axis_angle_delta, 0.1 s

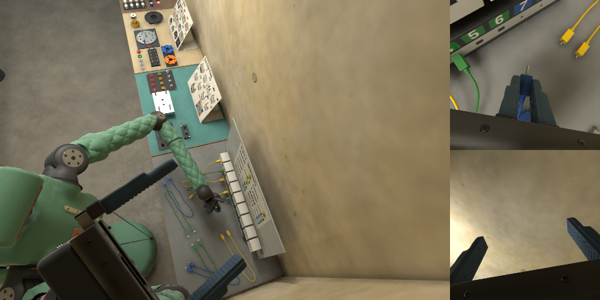R 635 -122 2211, 77 64 0, 59 -72 -36, 110. L 746 188 944, 43 -24 -87, -49 -87 0, 15. Base. Camera 636 -172 2463, 9 45 -89, 100 -1 10

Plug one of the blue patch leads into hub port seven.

right position: 0.0 0.0 0.0
left position: 0.9 -2.5 0.0; rotation: 0.00 -0.03 1.00 15.2; gripper: 0.0
base: 0.0 0.0 0.0
